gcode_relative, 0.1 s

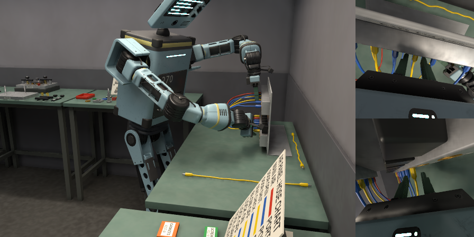R 499 141 77, 4 88 -47, 18 -47 -86, 32. L 464 250 224, 13 7 -99, 36 -93 -1, 32. Base. Camera 1088 -1404 577, -55 80 -26, 83 56 -1

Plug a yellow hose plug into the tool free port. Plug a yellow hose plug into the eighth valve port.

T1 G91 G1 X-7.2 Y-19.9 Z10.0 A-0.1 B0.6 C-2.8 S33.0
T2 G91 G1 X-7.6 Y2.0 Z20.6 A-0.1 B-0.3 C0.5 S32.5
